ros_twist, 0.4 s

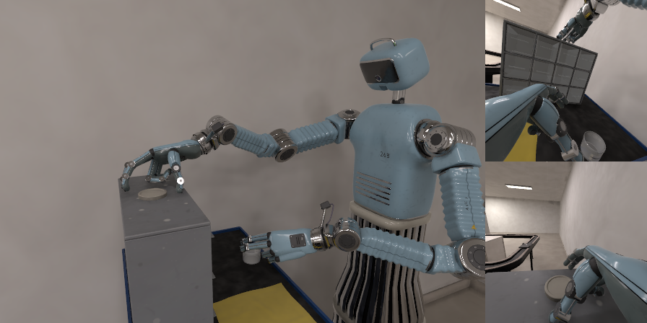R 810 -13 331, 26 55 -79, 94 -32 9, 108, tips 17 25 126, 26 155 128, 7 155 127, -9 63 72, -20 61 62. L 504 2 112, -7 -81 -59, -99 12 -6, 108, tips 16 -23 127, 25 -155 127, 7 -155 128, -9 -63 71, -20 -61 63. Camera 892 734 564, -39 -89 -23, -92 40 0

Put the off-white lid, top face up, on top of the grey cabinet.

right_twist: {linear: {x: -0.005, y: -0.007, z: 0.028}, angular: {x: 0.00, y: 0.00, z: 0.00}}
right_gripper: {position: 0.108}
right_thumb: {thumb_x: -0.002, thumb_y: -0.005, thumb_z: 0.000}
right_index: {index_x: 0.000, index_y: 0.000, index_z: 0.000}
right_middle: {middle_x: 0.000, middle_y: 0.000, middle_z: 0.000}
right_ring: {ring_x: 0.000, ring_y: 0.000, ring_z: 0.000}
right_little: {little_x: 0.000, little_y: 0.000, little_z: 0.000}
left_twist: {linear: {x: 0.000, y: 0.000, z: 0.000}, angular: {x: 0.00, y: 0.00, z: 0.00}}
left_gripper: {position: 0.108}
left_thumb: {thumb_x: 0.000, thumb_y: 0.000, thumb_z: 0.000}
left_index: {index_x: 0.000, index_y: 0.000, index_z: 0.000}
left_middle: {middle_x: 0.000, middle_y: 0.000, middle_z: 0.000}
left_ring: {ring_x: 0.000, ring_y: 0.000, ring_z: 0.000}
left_little: {little_x: 0.000, little_y: 0.000, little_z: 0.000}
